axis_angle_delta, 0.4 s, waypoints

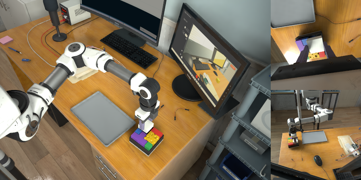R 645 -253 844, 0 0 -100, 100 4 0, 49. Base. Camera 183 -597 1661, 51 46 -73, 68 -73 2

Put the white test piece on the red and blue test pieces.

position: 0.1 -0.1 -0.3; rotation: -0.43 0.61 -0.66 0.6; gripper: 3.7
base: 0.0 0.0 0.0
